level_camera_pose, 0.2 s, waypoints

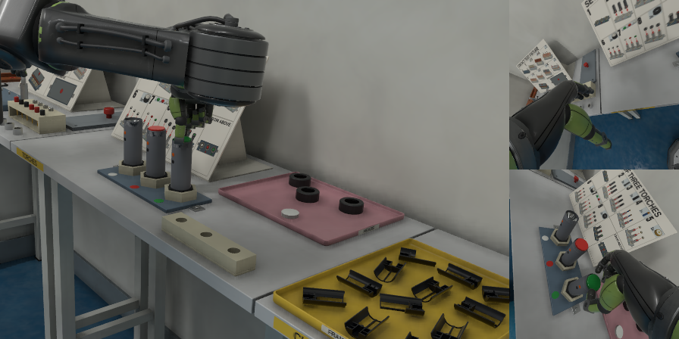R -116 303 1087, 2 100 0, 4 0 100, 23, tips 16 21 106, 17 72 108, 6 44 67, -10 42 59, -22 40 54. L -550 240 1318, 1 100 0, -46 0 -89, 96, tips 15 12 123, 21 -106 124, 4 -106 125, -13 -107 122, -28 -104 102. Base. Camera 422, 2 31 95, 100 -7 0
R471576522502600500504500600023t500500500i500500500m500500500r500500500l500500500 L363560579501600500454500411096t500500500i500500500m500500500r500500500l500500500 B500500500

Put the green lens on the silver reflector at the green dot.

R471576522502600500504500600024t500499501i500501500r500500499l500500499
